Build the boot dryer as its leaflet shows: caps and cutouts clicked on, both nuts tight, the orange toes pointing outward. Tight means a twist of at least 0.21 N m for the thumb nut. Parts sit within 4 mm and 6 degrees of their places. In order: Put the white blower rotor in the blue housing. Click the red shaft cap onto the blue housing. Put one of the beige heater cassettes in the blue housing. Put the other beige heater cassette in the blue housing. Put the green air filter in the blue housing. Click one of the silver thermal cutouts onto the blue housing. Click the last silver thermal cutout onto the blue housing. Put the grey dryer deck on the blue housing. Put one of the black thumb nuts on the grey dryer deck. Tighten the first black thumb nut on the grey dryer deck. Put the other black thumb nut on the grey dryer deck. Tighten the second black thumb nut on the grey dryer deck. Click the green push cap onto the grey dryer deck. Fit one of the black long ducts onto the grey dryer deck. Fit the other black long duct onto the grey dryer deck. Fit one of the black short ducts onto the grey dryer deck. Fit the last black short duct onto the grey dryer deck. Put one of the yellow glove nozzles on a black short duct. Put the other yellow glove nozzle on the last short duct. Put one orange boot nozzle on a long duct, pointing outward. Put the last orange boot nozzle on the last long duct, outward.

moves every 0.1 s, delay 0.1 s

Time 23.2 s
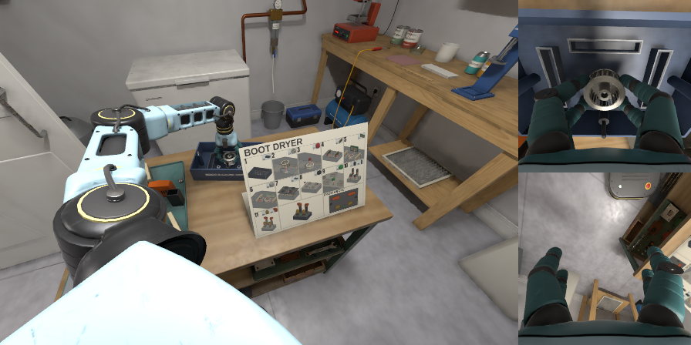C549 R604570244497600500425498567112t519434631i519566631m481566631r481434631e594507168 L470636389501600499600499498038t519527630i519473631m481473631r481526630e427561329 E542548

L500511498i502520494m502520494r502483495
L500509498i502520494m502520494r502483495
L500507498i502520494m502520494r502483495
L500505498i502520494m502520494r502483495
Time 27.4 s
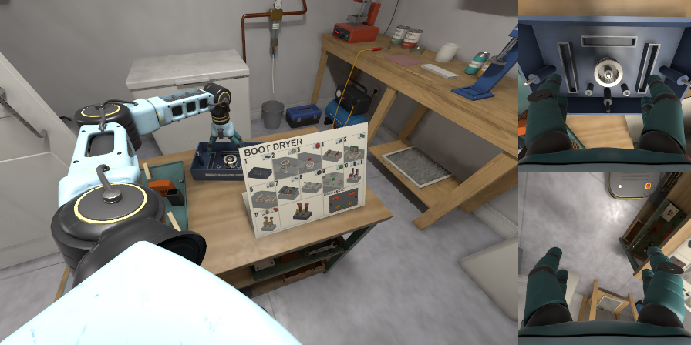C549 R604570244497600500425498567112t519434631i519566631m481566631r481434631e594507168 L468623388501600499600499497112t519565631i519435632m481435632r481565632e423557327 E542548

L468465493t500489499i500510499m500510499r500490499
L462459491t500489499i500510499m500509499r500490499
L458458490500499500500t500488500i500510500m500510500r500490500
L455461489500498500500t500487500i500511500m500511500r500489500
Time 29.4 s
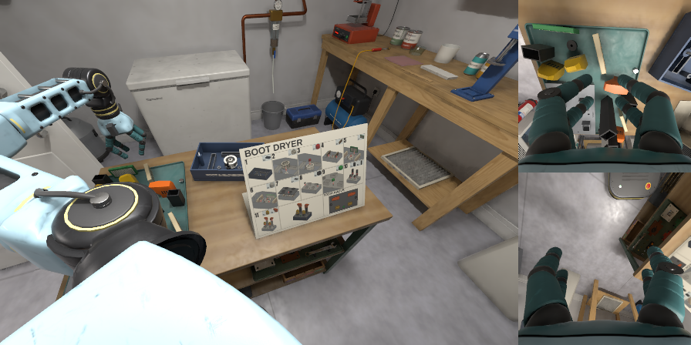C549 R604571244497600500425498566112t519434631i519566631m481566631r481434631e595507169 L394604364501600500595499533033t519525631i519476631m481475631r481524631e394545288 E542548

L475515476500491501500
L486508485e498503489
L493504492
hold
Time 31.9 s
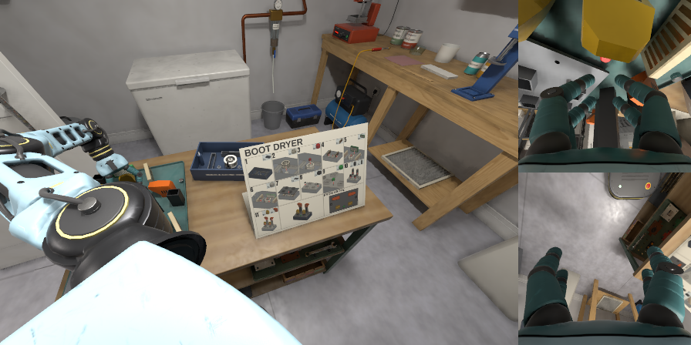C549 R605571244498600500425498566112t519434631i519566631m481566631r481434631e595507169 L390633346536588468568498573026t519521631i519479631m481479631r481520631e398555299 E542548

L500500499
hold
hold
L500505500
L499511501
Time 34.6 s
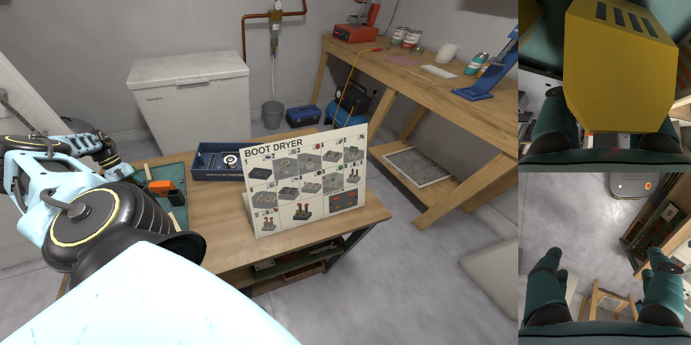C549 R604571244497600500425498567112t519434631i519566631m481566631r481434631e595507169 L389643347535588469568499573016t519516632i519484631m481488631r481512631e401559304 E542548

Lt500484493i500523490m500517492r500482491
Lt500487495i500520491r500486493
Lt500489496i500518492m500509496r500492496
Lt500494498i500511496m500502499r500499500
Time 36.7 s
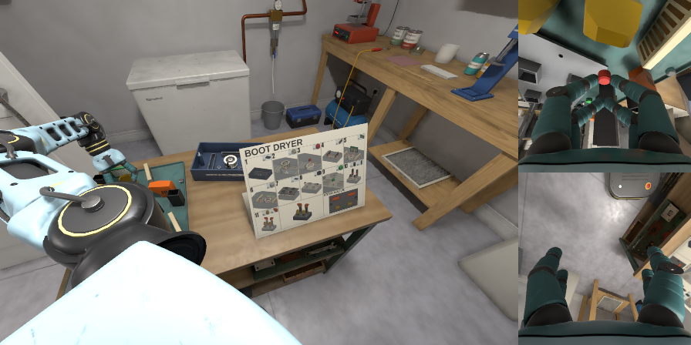C549 R604571244498600500425498567112t519434631i519566631m481566631r481434631e595507169 L389626347535588469568498573012t519513630i519485631m481494628r481506628e397552297 E542548

hold
Lt500490497i500517493m500507497r500494497
Lt500494499i500511496m500501500r500499500
Lt500494498
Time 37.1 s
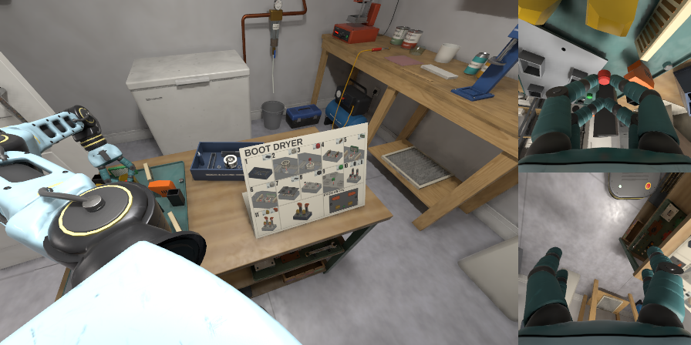C549 R604571244498600500425498567112t519434631i519566631m481566631r481434631e595507169 L389622347535588469568499573012t519513630i519485631m481494628r481506628e397552296 E542548

L502498499m500502499
L507495503500499500500
L515491508500497500500
L525485517500495500500
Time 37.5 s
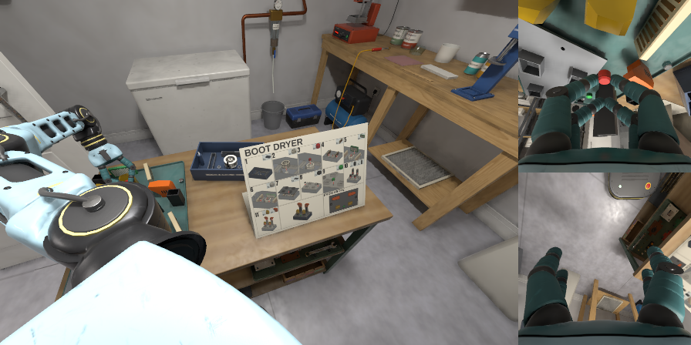C549 R604571244498600500425498567112t519434631i519566631m481566631r481434631e595507169 L390622347535588469568499573013t519514631i519485631m481493629r481507629e397552296 E542548

L535481524500494501500
L543482528500493501500
L550486528500492500500t500492497i500512495m500504498r500497498
L554491527501492500500e505503511
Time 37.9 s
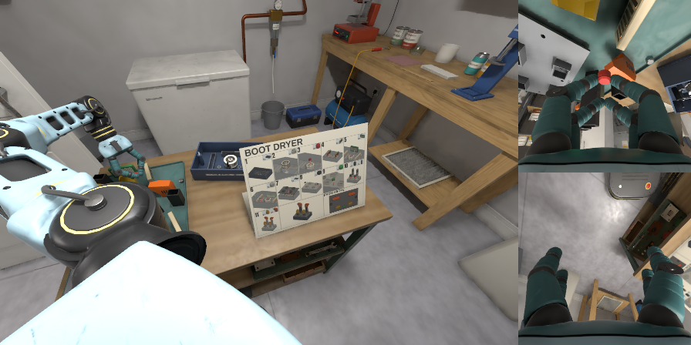C549 R605571244498600500425498567112t519434631i519566631m481566631r481434631e595507169 L399617354536588471564499577013t519514631i519485631m481493628r481507629e398551298 E542548

L555493526501491500500
L555496526501491500500t500491496i500515494m500505497r500495497
L555497526500491499500t500489496i500517493m500508497r500492497
L555498525500491499500t500488495i500519491m500509495r500490495
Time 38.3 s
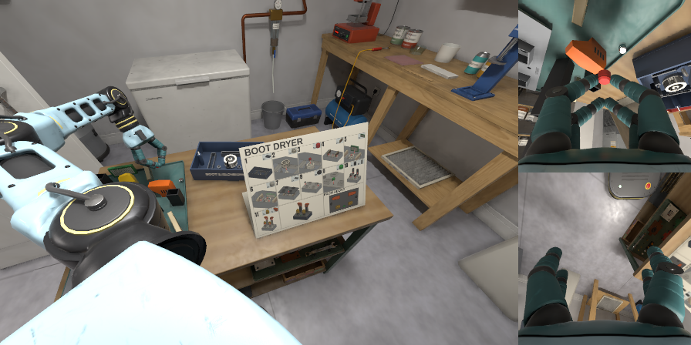C549 R604570244498600500425498567112t519434631i519566631m481566631r481434631e595507169 L416615363538589474557499582012t519514631i519485631m481494628r481507628e400551302 E542548

L555499525500491500500t500487494i500521490m500511494r500489494
L554498524501491500500t500486494i500523489m500513493r500487493
L554497523501491500500
L554497523501491500500
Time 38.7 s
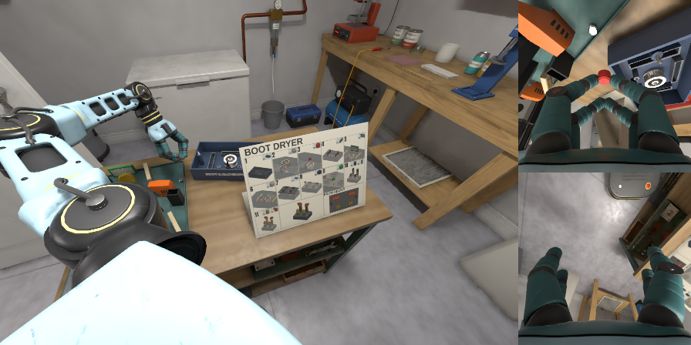C549 R604570244498600500425498567112t519434631i519566631m481566631r481434631e595507169 L433614371540589478549500587012t519513630i519485631m481494628r481506628e404551309 E542548

L554498523501491500500
L554502524501492500500
L554505524501493499500
L554511522501494499500
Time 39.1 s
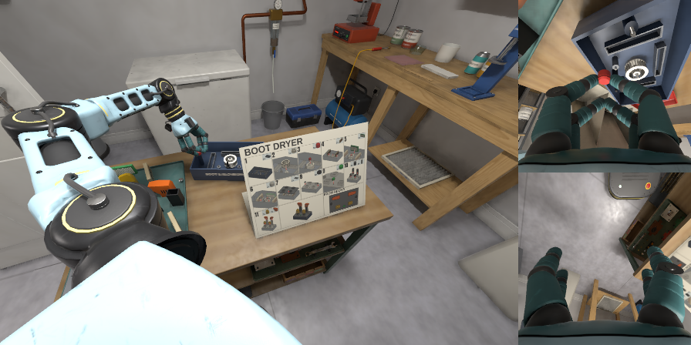C549 R604570244498600500425498567112t519434631i519566631m481566631r481434631e595507169 L450614379542589482540500592012t519513630i519485631m481494628r481506628e409552316 E542548

L553516521501494499500
L549523519501495500500
L543528517501496500500e532507524
L531529512
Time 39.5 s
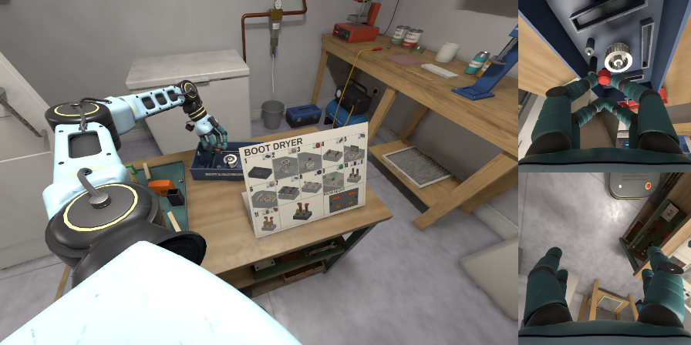C549 R604570244498600500425498567112t519434631i519566631m481566631r481434631e594507168 L466619386543589485535499594012t519513630i519485631m481494628r481506628e418554324 E542548

L518526506
L507518502
hold
Lt500488495i500520491m500510495r500490495
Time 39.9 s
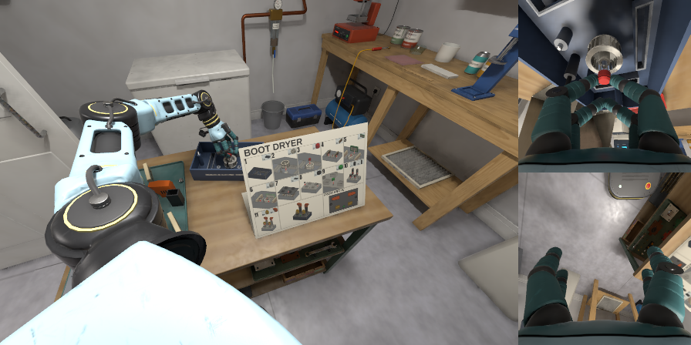C549 R604571244497600500425498567112t519434631i519566631m481566631r481434631e594507168 L474628389544589485533499594012t519513630i519485631m481494628r481506628e425557328 E542548

Lt500493498i500514495m500503499r500497499
Lt500494498i500511496m500501500r500499500
hold
Lt500492497i500514495m500504498r500496498
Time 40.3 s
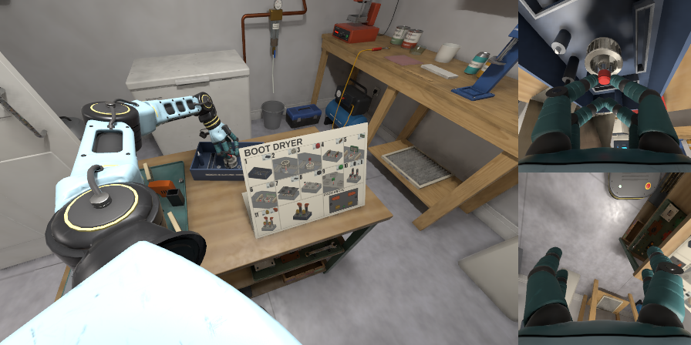C549 R604571244497600500425498567112t519434631i519566631m481566631r481434631e594507168 L474629390544589486533499595013t519514631i519485631m481493628r481507628e425557328 E542548

L499500498t500489496i500518493m500509496r500492496
L498502498i500519492m500509495r500491495
L498503498t500488496r500491496
L499504498m500509496
L500503499
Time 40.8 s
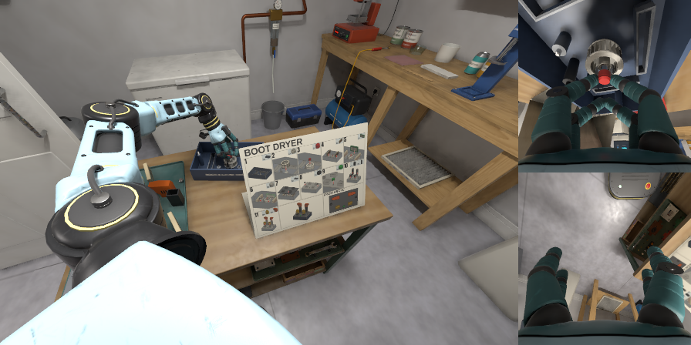C549 R604571244497600500425498567112t519434631i519566631m481566631r481434631e594507168 L474629389544589486533499595012t519514631i519485631m481494628r481506628e425557328 E542548

L500503499
L500503499
L500503498
L500502498
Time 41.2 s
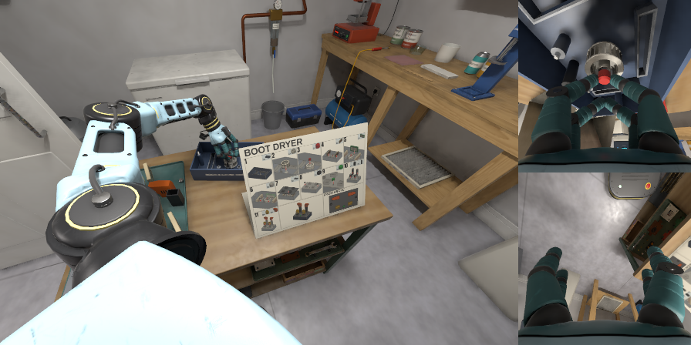C549 R604571244497600500425498567112t519434631i519566631m481566631r481434631e594507168 L474631389544589486533499595012t519514631i519485631m481494628r481506628e425558329 E542548

hold
hold
hold
L500500499
L500501499
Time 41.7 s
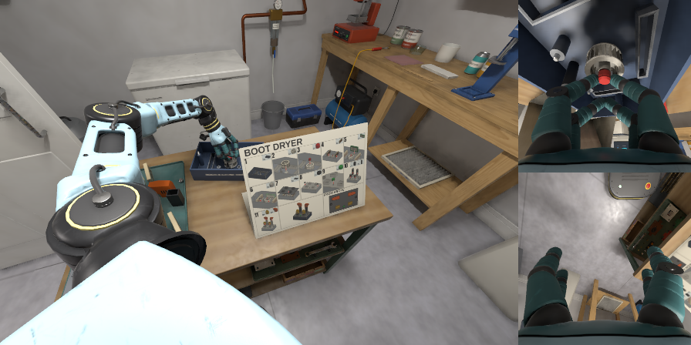C549 R604571244497600500425498567112t519434631i519566631m481566631r481434631e594507168 L474631389544589486533499594012t519514631i519485631m481494628r481506628e425558329 E542548

L500502499
L500503498
Lt500486493i500522489m500512493r500488493
L500504499t500483492i500526487m500516491r500484491
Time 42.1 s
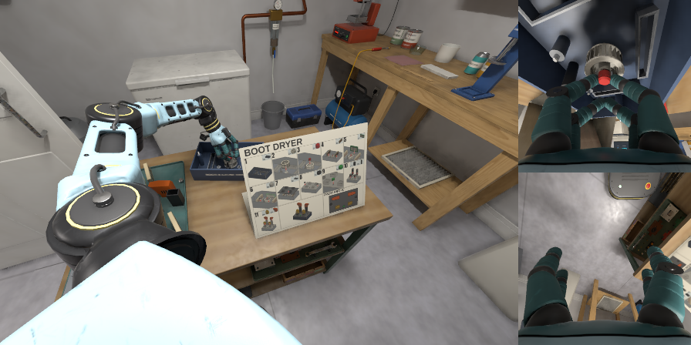C549 R604571244497600500425498567112t519434631i519566631m481566631r481434631e594507169 L474632390544589486533498594012t519514631i519486631m481494628r481506628e426558329 E542548

L500504499t500481491i500529485m500519489r500481489
L500505499t500479490i500532482m500521486r500478487
L500505499t500477488i500535479m500524484r500476484
L500506499t500476487i500536477m500526482r500475482
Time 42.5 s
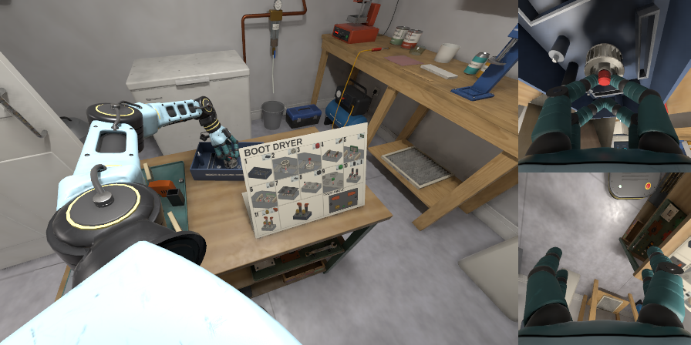C549 R604571244497600500425498567112t519434631i519566631m481566631r481434631e594507169 L474632390544589486533498594011t518513630i519486631m481495628r481505628e426558329 E542548

hold
hold
hold
L500502498
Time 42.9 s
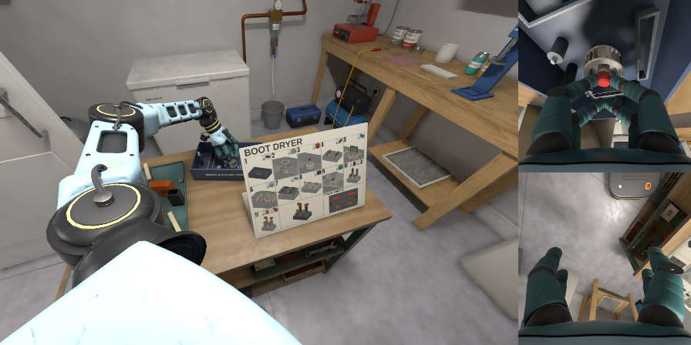C549 R604571244497600500425498567112t519434631i519566631m481566631r481434631e594507169 L474633390544589487533498595010t518512630i519486631m481495628r481505627e426558329 E542548

L500501498
L500500498
L500499498
L500498498
L500498498
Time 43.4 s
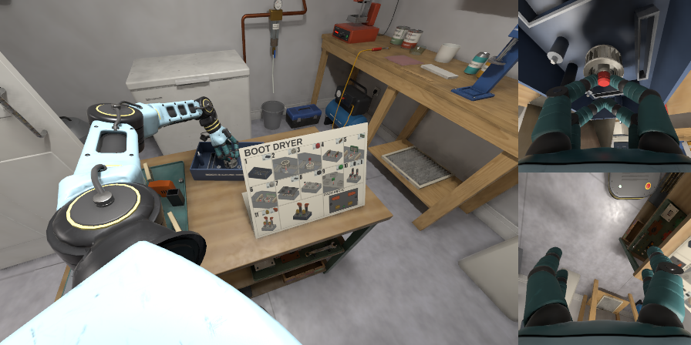C549 R604571244497600500425498567112t519434631i519566631m481566631r481434631e595507169 L474633390544589486533498594010t518512630i519486631m481495628r481505627e426558329 E542548

L500497498
Lt500483492i500530483m500519488r500482489
Lt500489496i500521490m500511494r500490495
Lt500488495i500522489r500489494
Lt500485494i500526487m500515491r500485492
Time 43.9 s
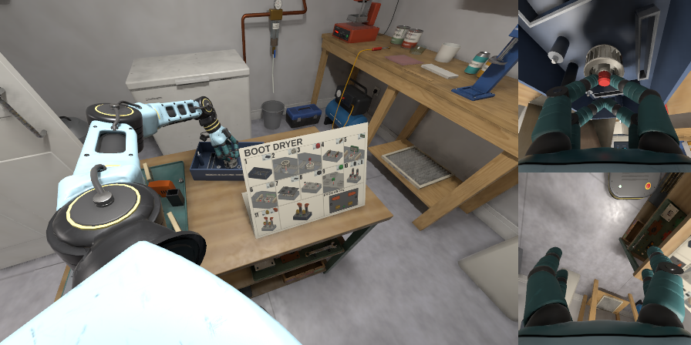C549 R604570244498600500425498567112t519434631i519566631m481566631r481434631e594507168 L474632389544589486533499594010t518513630i519486631m481495628r481505628e426558329 E542548

Lt500482492i500529484m500518489r500481489
Lt500480490i500532481m500522486r500478486
Lt500477488i500534478m500524483r500476483
Lt500482491i500528484m500520487r500480487
Lt500494498i500510496m500507497r500493497
Lt500501500i500499500m500499500r500501500
Lt500504500i500497500m500497500r500504500
Lt500505500i500495500m500495500r500505500
Lt500508500i500493500m500489502r500511502
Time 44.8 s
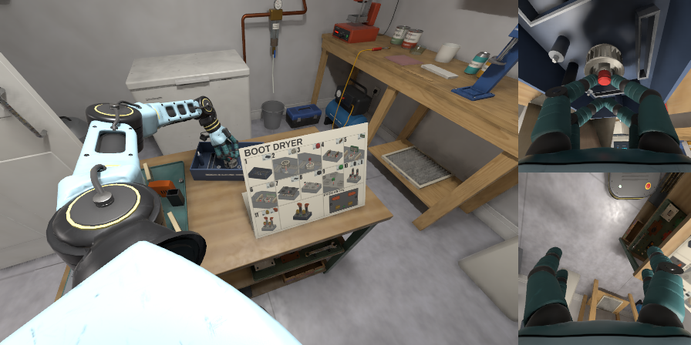C549 R604570244498600500425498567112t519434631i519566631m481566631r481434631e595507168 L474632389544589486533499594015t518515631i519484631m481493628r481507628e426558329 E542548

L500500499t500506500m500489502r500511502
Lt500503500i500497500m500490502r500510502
hold
Lm500496501r500504501
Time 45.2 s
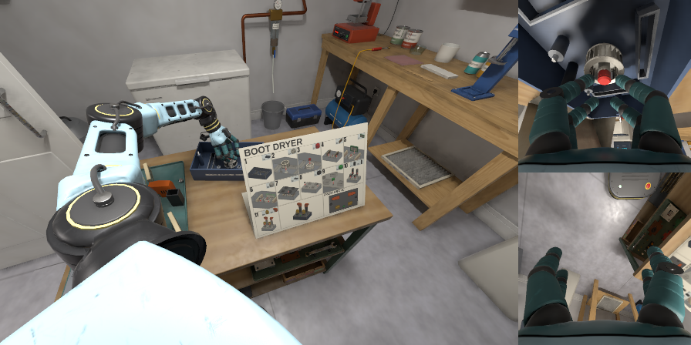C549 R604571244497600500425498567112t519434631i519566631m481566631r481434631e594507168 L474632389544589486533499594027t518522631i519479631m481483630r481517630e426558329 E542548

L500499499
L500494499t500500501
L500488499
L500487499
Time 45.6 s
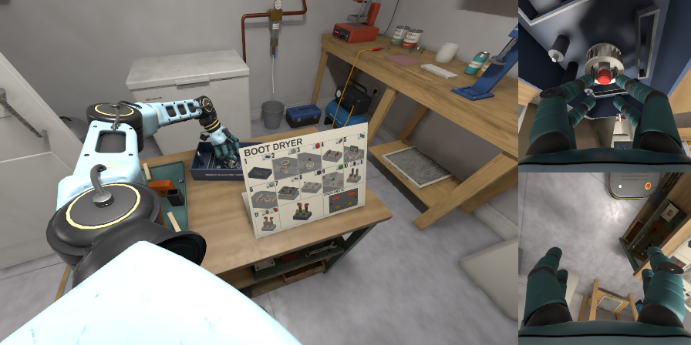C549 R604571244497600500425498567112t519434631i519566631m481566631r481434631e594507168 L474632389544589486533499595027t518522631i519479631m481479631r481521631e426558329 E542548

L500491499500500500500
hold
hold
hold
L499489499500501501500m500499500
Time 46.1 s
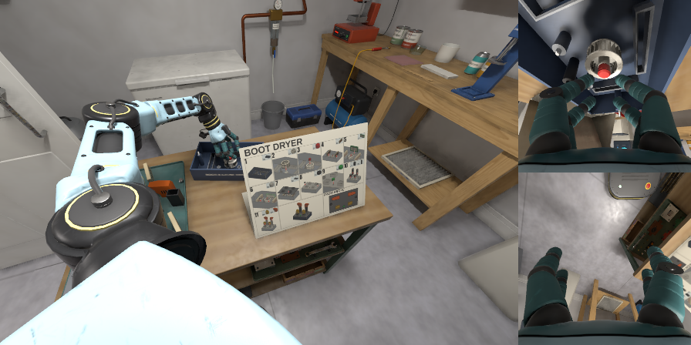C549 R604571244497600500425498567112t519434631i519566631m481566631r481434631e594507168 L474629390544589486533499595027t518522632i519478631m481479631r481521631e425557329 E542548

L496478499501502502500
L491465499502504504500
L485459498503507505500
L473465495504510507500
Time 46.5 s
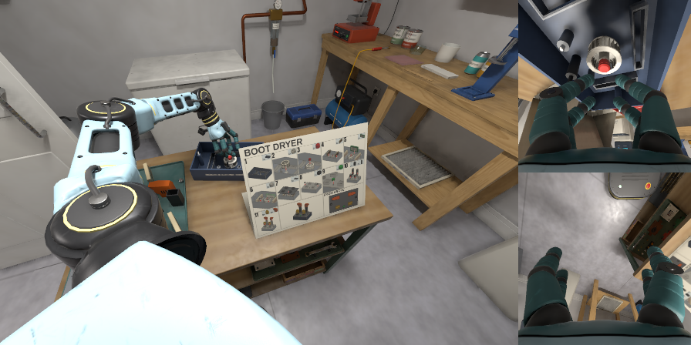C549 R604571244497600500425498567112t519434631i519566631m481566631r481434631e594507168 L473624390542590486534499594027t518522632i519478631m481478631r481521631e424556328 E542548

L459476492504513508500
L448486489505514508500
L442491487505515508500
L440494485505516508500
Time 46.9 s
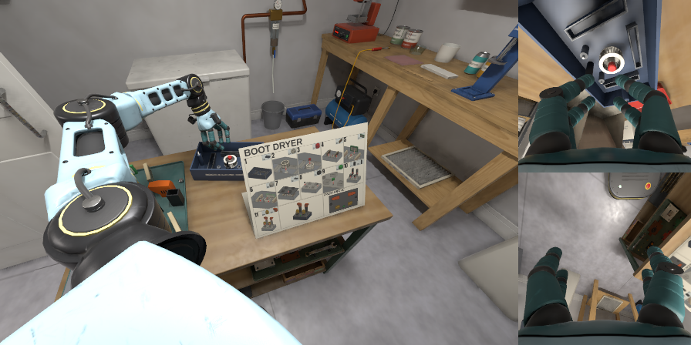C549 R604571244497600500425498567112t519434631i519566631m481566631r481434631e594507168 L462615388533593486545497589027t518522632i519478631m481478631r481521631e418554324 E542548

L440496485505516508500
L440496485506516509500
L440497485506516509500
L440497485506516509500e479500476
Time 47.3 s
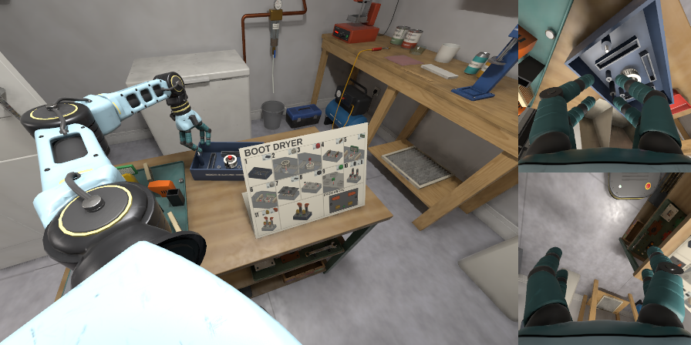C549 R604570244497600500425498567112t519434631i519566631m481566631r481434631e595507169 L443614384523596487560496580027t518522632i519478631m481478631r481521631e411552318 E542548

Re500503500 L440498485506516508500e481502476
L440497485506516508500
L440498485506515508500
L440501483505514508500
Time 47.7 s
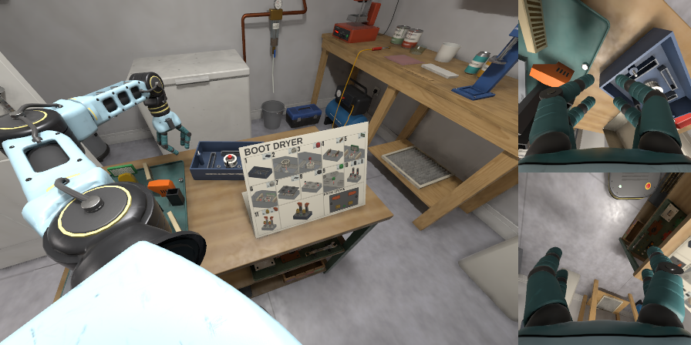C549 R604570244497600500425498567112t519434631i519566631m481566631r481434631e595507169 L424613380513599491573497568027t518522632i519478631m481478631r481521631e404552310 E542548

L441504482505513507500
L443509481505512506500e485500474
L445514482505510505500e487502475
L453523484505508504500
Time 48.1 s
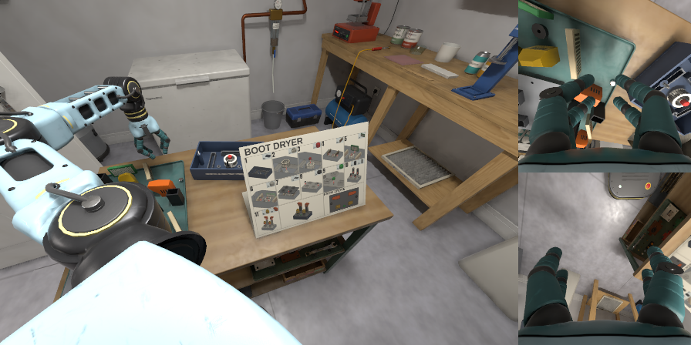C549 R604570244497600500425498567112t519434631i519566631m481566631r481434631e595507169 L406614375504600495582499557027t518522632i519478631m481478631r481521631e399551302 E542548

L462530486504506503500
L476531489
L487527493501502501500
L495518495
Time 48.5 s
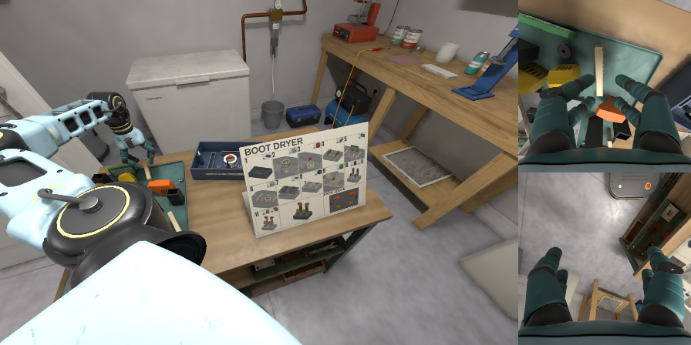C549 R604570244497600500425498567112t519434631i519566631m481566631r481434631e595507169 L393623371501600499586500550027t518522632i519478631m481478631r481521631e397552297 E542548

hold
hold
hold
L500499499
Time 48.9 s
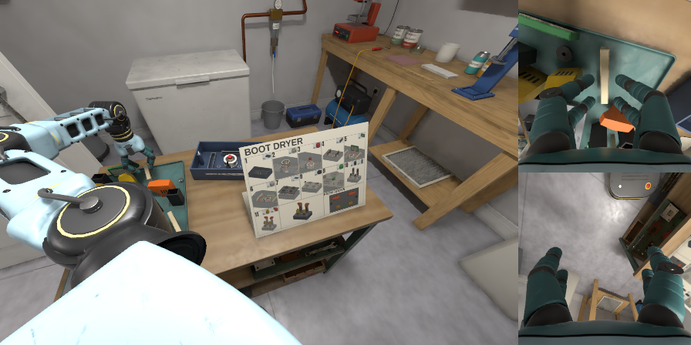C549 R604570244497600500425498567112t519434631i519566631m481566631r481434631e595507169 L391627370501600499587500550027t518522632i519478631m481478631r481521631e397552297 E542548

hold
L500500499
L499505500
L498511500
L498515500
L499516500
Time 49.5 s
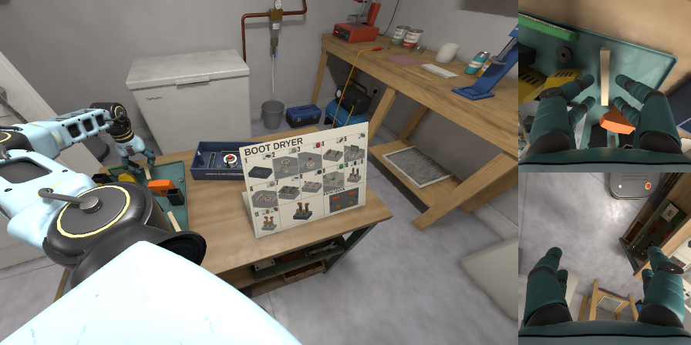C549 R604570244497600500425498567112t519434631i519566631m481566631r481434631e595507169 L391629370501600499587500550027t518522632i519478631m481478631r481521631e398553298 E542548

L500516499
L500515499
hold
L500505499
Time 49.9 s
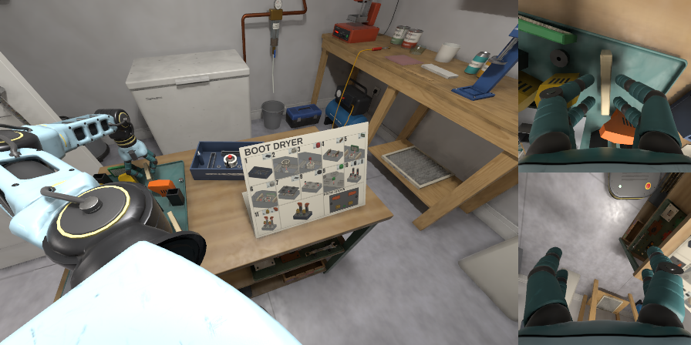C549 R604570244497600500425498567112t519434631i519566631m481566631r481434631e595507169 L391634370501600499587500550027t518522632i519478631m481478631r481521631e398553300 E542548

L500501499
Lt500494499i500505500m500505500r500496500
hold
hold
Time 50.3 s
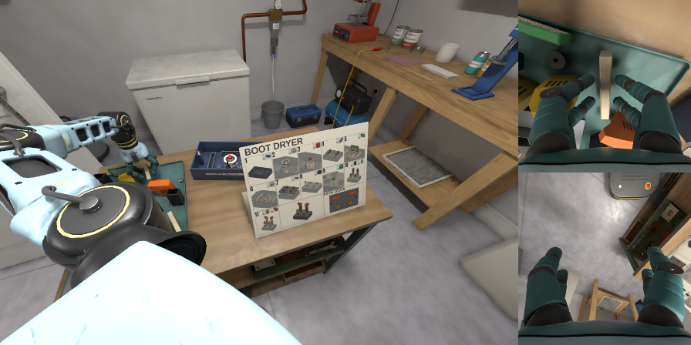C549 R604570244497600500425498567112t519434631i519566631m481566631r481434631e595507169 L391636371501600499587500550026t518521631i519479631m481479631r481521631e399553300 E542548

Lt500495500i500505500m500505500r500496500
Li500504500m500505500r500496500
Lt500496500i500504500
Lt500496500i500505500m500505500r500496500
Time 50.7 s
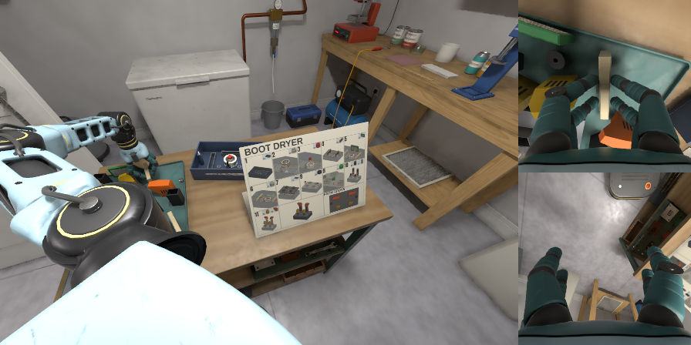C549 R604570244497600500425498567112t519434631i519566631m481566631r481434631e595507169 L391636371501600500587500550013t518514631i519485631m481485631r481516631e399553300 E542548

Lt500501500i500500501m500505500r500496500
Lt500499500i500501500m500501500r500499500
Lt500491496i500513494m500512494r500489495
Lt500483492i500524487m500523487r500478488
Lt500479489i500531482m500530482r500470483
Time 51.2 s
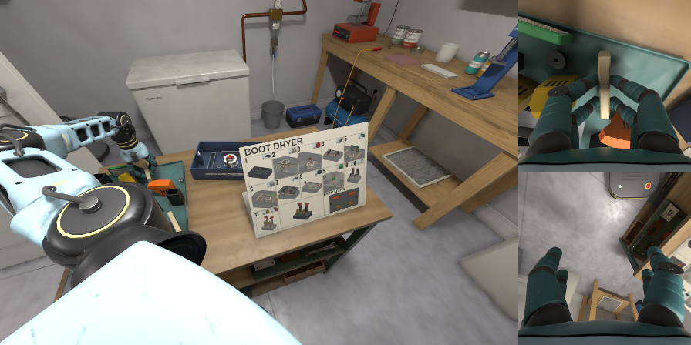C549 R604570244498600500425498567112t519434631i519566631m481566631r481434631e595507169 L391636371501600499587500550009t518512631i519487631m481488631r481513631e399553300 E542548

hold
Lr500472484
hold
L500497498
L500489499
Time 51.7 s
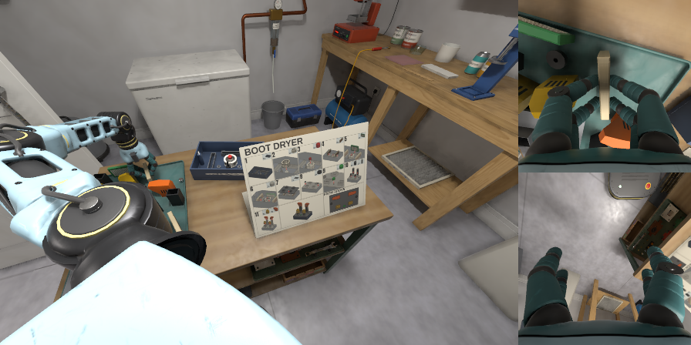C549 R604570244497600500425498567112t519434631i519566631m481566631r481434631e595507169 L391636371501600500587500550008t518511630i519488631m481488630r481512630e399553300 E542548

L501478498e496500491
L502463498
L505452498
L514452501500503500500
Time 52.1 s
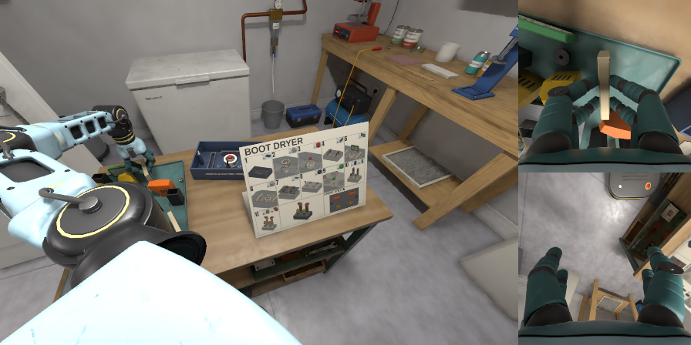C549 R605570244498600500425498567112t519434631i519566631m481566631r481434631e595507169 L391629370501600500587500550007t518511630i519488631m481488630r481512630e398553298 E542548

L525459505500507500500
L540471511500511500500
L551479515500513500500
L557484517500514500500
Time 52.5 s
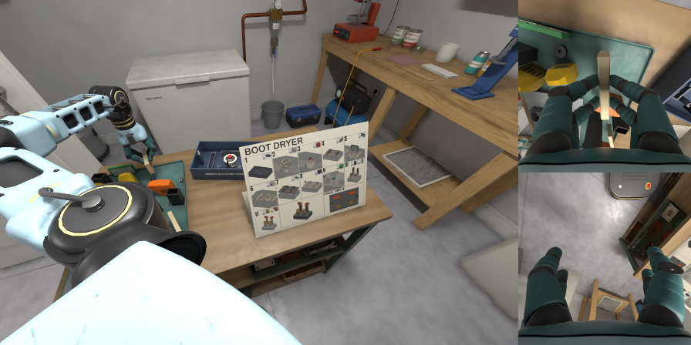C549 R604569244498600500425498567112t519434631i519566631m481566631r481434631e595507169 L399616373500600500590500543007t518511630i519488631m481488630r481512630e397551297 E542548

L559485517500515500500
L559487517500515500500
L560489515500514499500
L561492512500511499500
